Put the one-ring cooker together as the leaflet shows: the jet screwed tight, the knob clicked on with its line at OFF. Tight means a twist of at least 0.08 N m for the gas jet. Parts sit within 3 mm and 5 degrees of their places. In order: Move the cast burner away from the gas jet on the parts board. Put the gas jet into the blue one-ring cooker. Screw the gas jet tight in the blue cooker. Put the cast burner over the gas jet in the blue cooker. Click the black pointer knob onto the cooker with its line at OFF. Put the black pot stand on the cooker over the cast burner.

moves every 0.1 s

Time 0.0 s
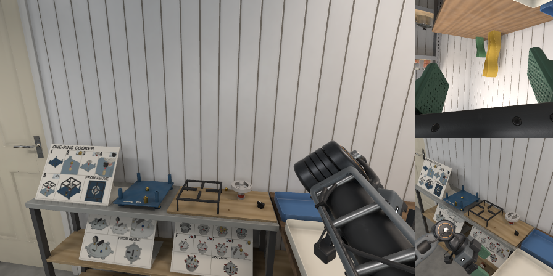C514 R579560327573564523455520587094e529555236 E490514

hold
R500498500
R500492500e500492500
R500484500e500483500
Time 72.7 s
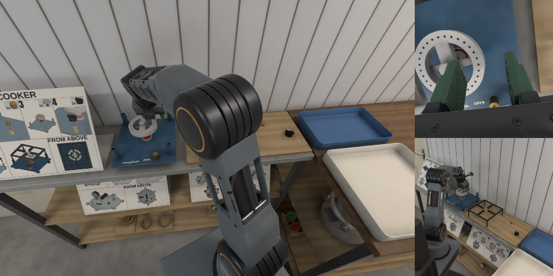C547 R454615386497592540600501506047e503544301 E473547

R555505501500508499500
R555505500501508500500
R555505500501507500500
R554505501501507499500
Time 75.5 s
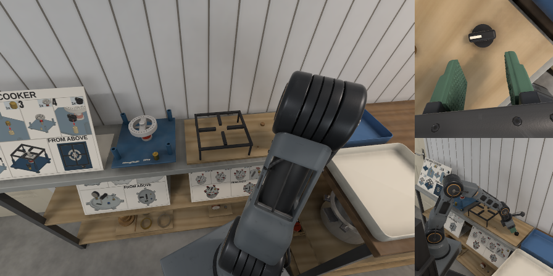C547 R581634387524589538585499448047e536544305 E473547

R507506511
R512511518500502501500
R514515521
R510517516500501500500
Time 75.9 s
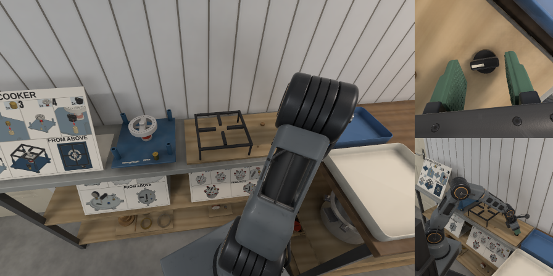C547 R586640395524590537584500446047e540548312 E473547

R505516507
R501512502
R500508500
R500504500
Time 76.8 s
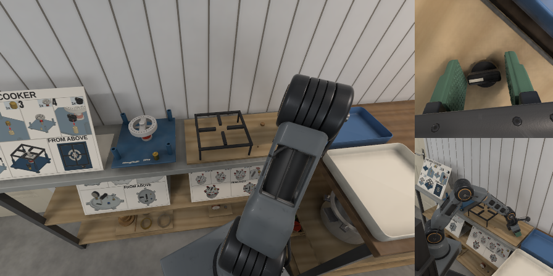C547 R587645396525589537583500445046e542551316 E473547

R500500500500500500460
R500500500500500500460
R500500500500500500490
R499500500500500500490
R500497500500500500490
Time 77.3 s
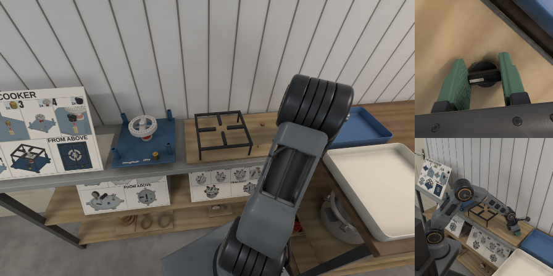C547 R587645396525589537583500445035e542551316 E473547

R500493500
R500485500
R500478500
R500477500
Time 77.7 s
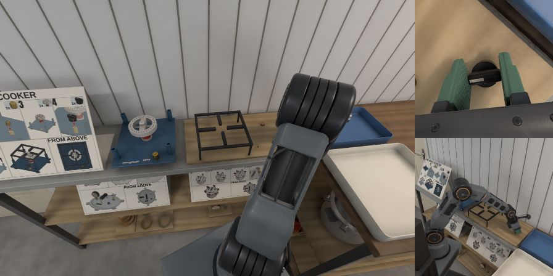C547 R587639396525589537583500445035e541549313 E473547

R500482500
R500489500
hold
hold
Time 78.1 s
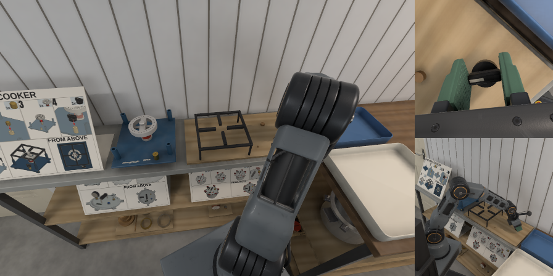C547 R587633396525589537583500445035e540548311 E473547

hold
R500493500
R497485500
R483481496500497500500
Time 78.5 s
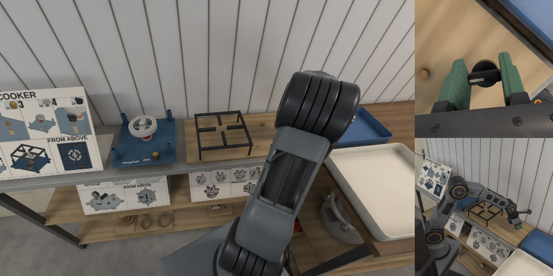C547 R585629395525589537584500445035e539547310 E473547

R467482492500495500500
R456488488500494500500
R451494487500492500500
R449496487500492501500
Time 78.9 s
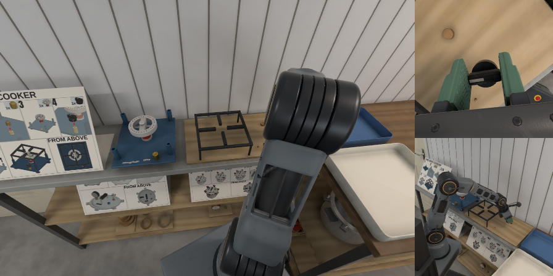C547 R566625390521589540589500454035e531542301 E473547

R449497487500492501500
R447497486500492501500
R447497486500492500500
R448497487500492500500
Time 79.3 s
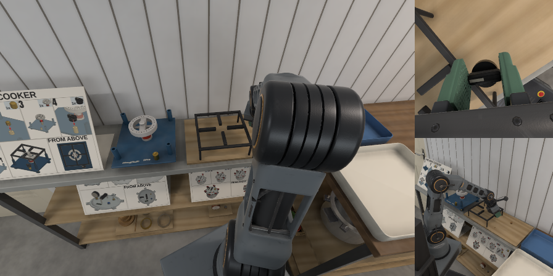C547 R543623384516589543594500465035e524538291 E473547

R448497487499491501500
R447497486499492501500
R448497487500492501500
R447497486500492500500
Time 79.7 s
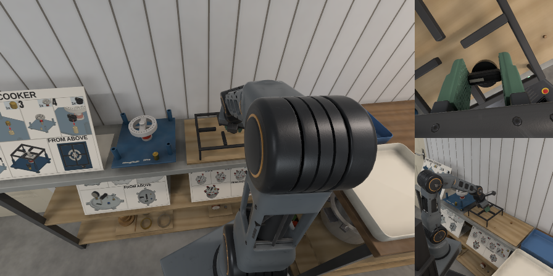C547 R520622378511589544597500477035e521537283 E473547

R448497486500492500500
R447497487500492501500
R448498487499492501500
R448498487499491501500
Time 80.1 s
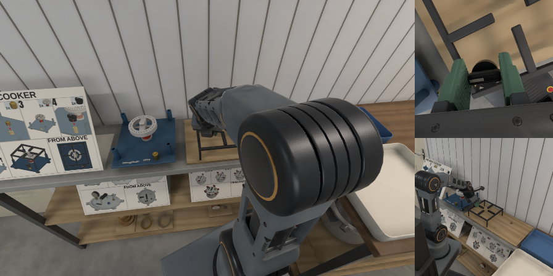C547 R497620372505589545599500488035e520537279 E473547

R448497487500491501500
R447497487500492500500
R447497487500492500500
R448497487500492501500
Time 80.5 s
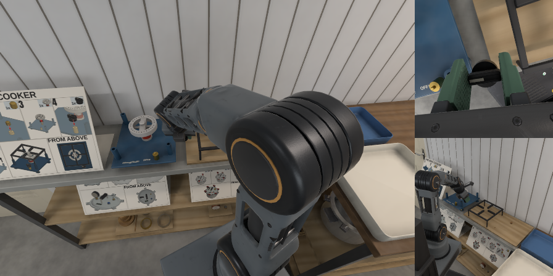C547 R474619366500589545600500501035e518537281 E473547

R448497487500492501500
R449500487500492500500
R453505488500493500500
R469514492499495501500
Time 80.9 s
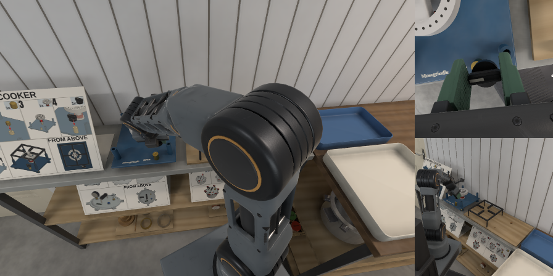C547 R454620361495589545599500511035e512538285 E473547

R483522496499497501500
R493520499
R498514499
R500507500
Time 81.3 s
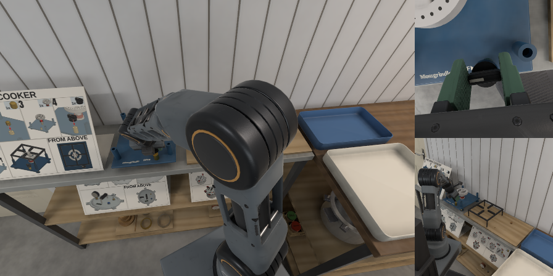C547 R451628360494589544599500513035e508539289 E473547

hold
hold
hold
R500502500
R499505499
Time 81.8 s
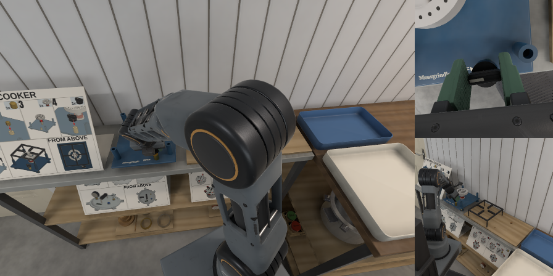C547 R451628360494589544599500513035e507539289 E473547

R499508499
R500509500
R500509500
R500511500
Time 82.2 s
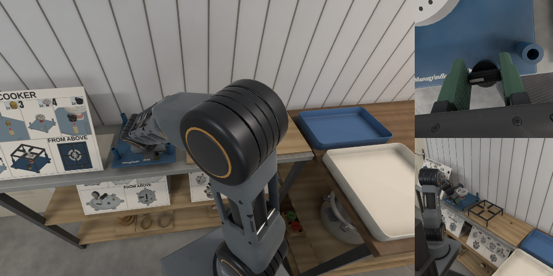C547 R451632360494589544599500513035e506540290 E473547

R500508500
R500506500
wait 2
R500504500
R500502500
R500500500
R500498500
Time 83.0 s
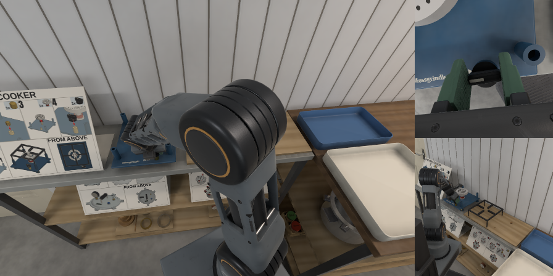C547 R451632360494589545599500513035e505540290 E473547

hold
hold
R500498500499500500514
R500498500499500500512
hold
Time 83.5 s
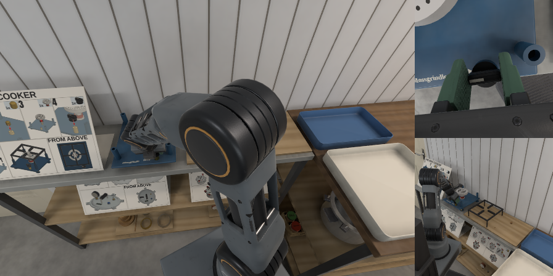C547 R451632360494590544599500513035e505540291 E473547

hold
hold
hold
R500500500
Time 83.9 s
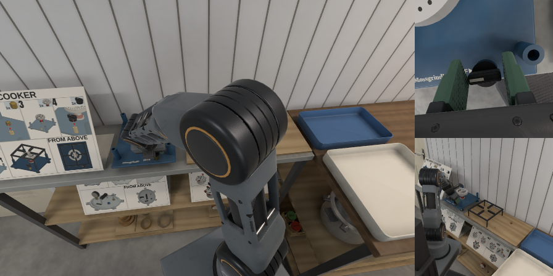C547 R451632360494590544599500513046e506540290 E473547

hold
hold
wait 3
R500493500500500500521
R502485501500501500500
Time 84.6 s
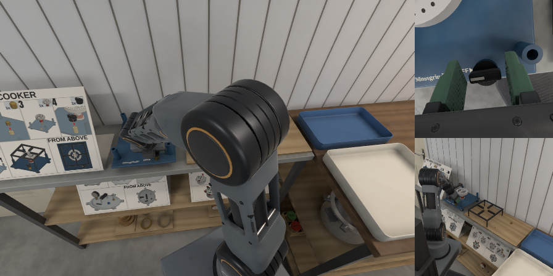C547 R451630360494590544599500513048e506540290 E473547

R513478505498505500500
R526477512495509500500
R537486517492513500500
R544498520490517500500
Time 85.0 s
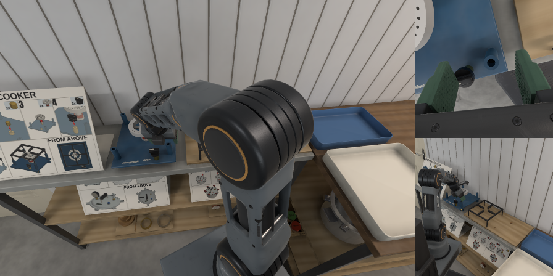C547 R464622366500593536600501497068e511539288 E473547

R547503521490518500500
R549503521490518501500
R548503521490518502500
R547503521490518502500
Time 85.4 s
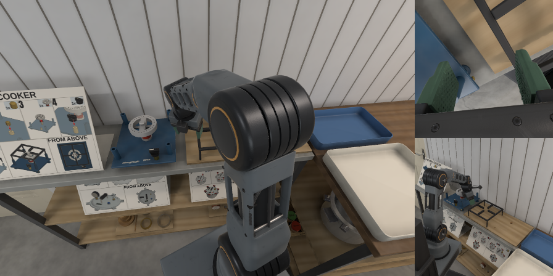C547 R487624376506598518594501467068e513540296 E473547

R547503521490517502500
R547503521490517503500
R545503520491517504500
R541502519492516504500
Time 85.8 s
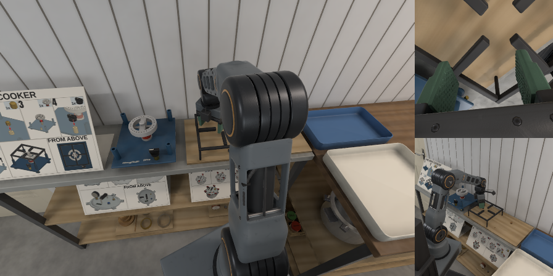C547 R505625384503600504584500446068e516542303 E473547

R531501515495512503500
R519501509497507502500
R509501503498503501500
hold
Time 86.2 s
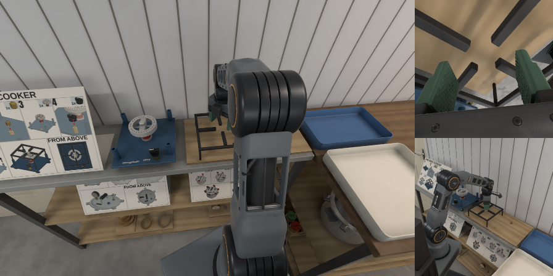C547 R512625387500600499579500439068e519544309 E473547

hold
R499500500
R500499500500500500479
R500492500
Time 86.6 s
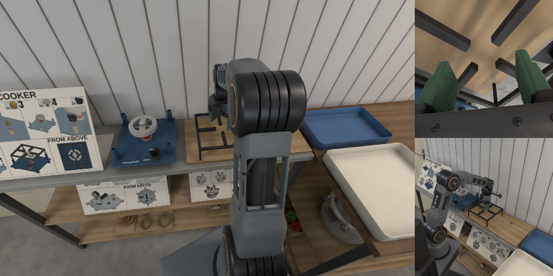C547 R512625387500600499579500439067e519544309 E473547

R497485499501499499500
R484485493504494498500
R469489486506489496500
R459497481508485495500
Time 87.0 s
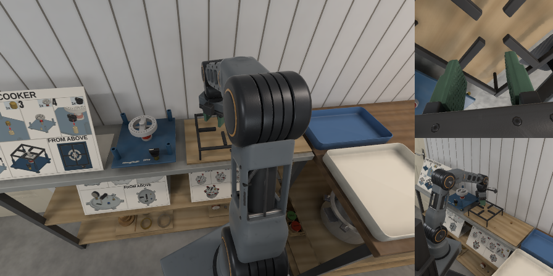C547 R503619383504600506585500448047e517542303 E473547

R455504480509483495500
R452506479509482496500
R453506479509482497500
R453506479510482498500
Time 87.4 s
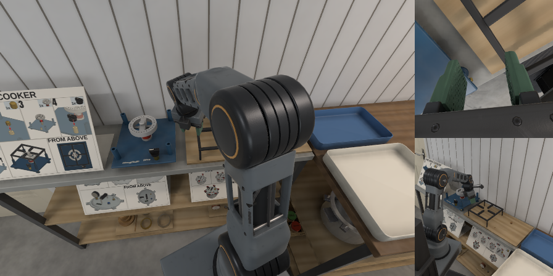C547 R482622374506597522596500473047e513539294 E473547

R452506479511482498500
R452506479510482499500
R452507479510482500500
R454508480510483500500
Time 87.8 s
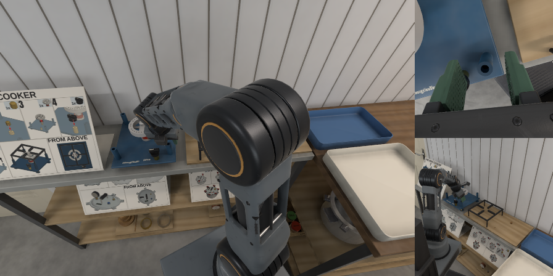C547 R461625365500592538600500500047e510539289 E473547

R459510482509485501500
R472513488505490501500
R489515495502496501500
R497513499
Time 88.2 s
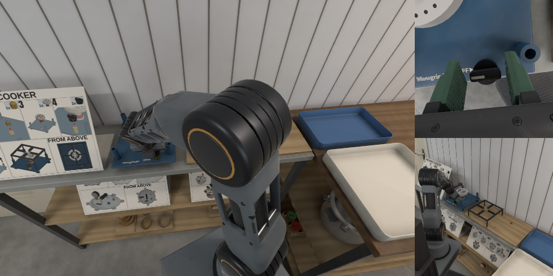C547 R451631360494589545599500512047e506540290 E473547

R499509500
hold
R501501500
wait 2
R500500501500500500460
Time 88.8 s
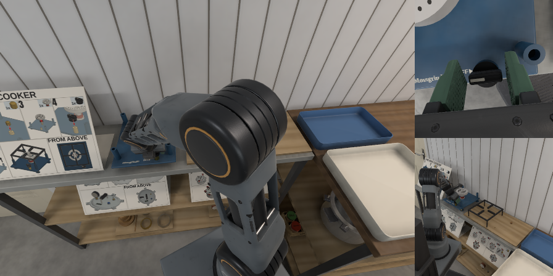C547 R451632360494589545599500512047e505540290 E473547

R500500500500500500460
R500500500500500500460
R500500500500500500460
R500500500500500500463
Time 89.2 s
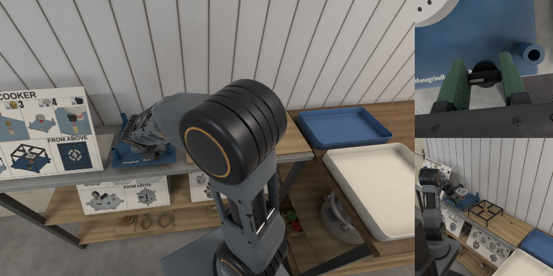C547 R451632360494589545599500512036e505540290 E473547

R500500500
hold
R500498500
R500497500
R500494500
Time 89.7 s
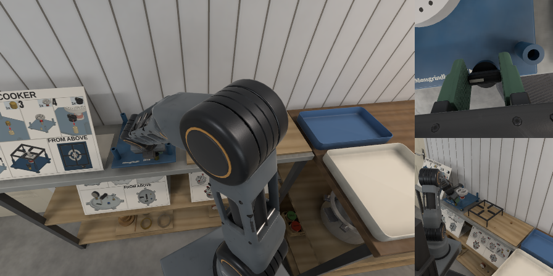C547 R451631360494589545599500512035e506540290 E473547

R500492500
R500493500
R500496501
R500498501
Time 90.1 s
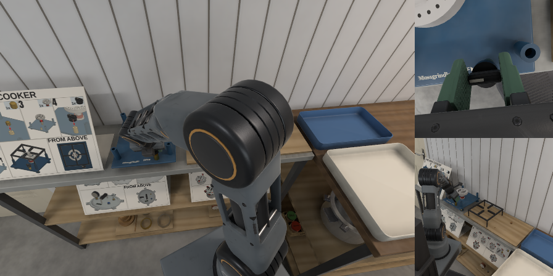C547 R451629360494589545599501512035e507539289 E473547

hold
hold
hold
R500502500
R500504500499500500500
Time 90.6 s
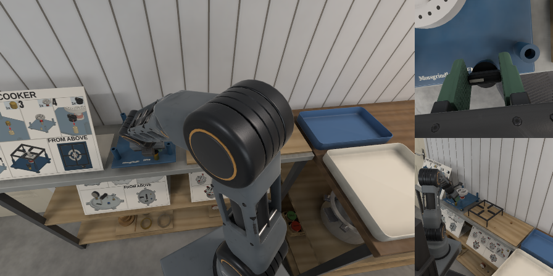C547 R451629360494589545599501512035e507539289 E473547

R500507500
R501508500
R501509500500500501500
R500510501
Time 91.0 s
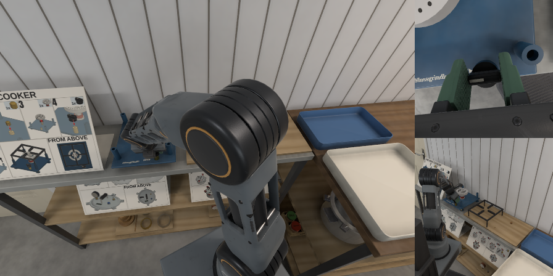C547 R451632360494590544599501512035e506540291 E473547

R500507500
R500507500499500500500
R500508500
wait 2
R500505500
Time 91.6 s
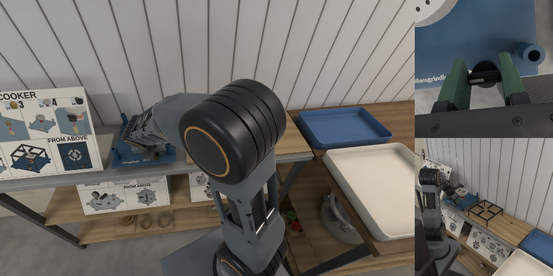C547 R451632360493589545599501512035e505540291 E473547

R500503500
R500500500
R500498500
hold
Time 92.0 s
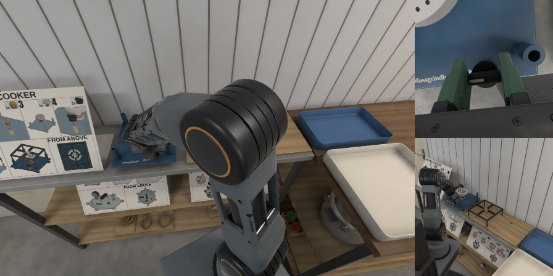C547 R451632360494590544599501512035e506540290 E473547

hold
hold
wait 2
R500500500500500500514
R500500500500500500512
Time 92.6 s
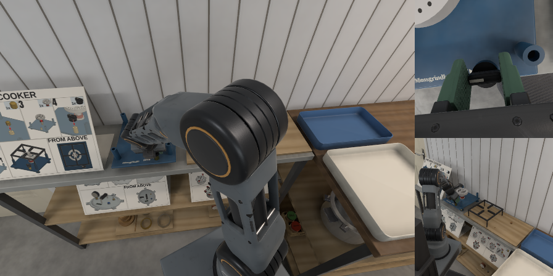C547 R451632360493590544599501512035e506540290 E473547

R500500500
hold
hold
hold
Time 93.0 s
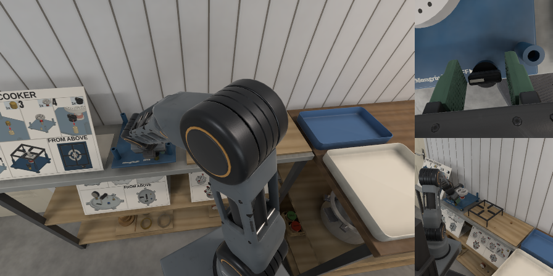C547 R451632360493590544599501512047e506540290 E473547

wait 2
R500500500500500500460
R500500500500500500460
R500500500500500500460
hold
R500500500500500500461
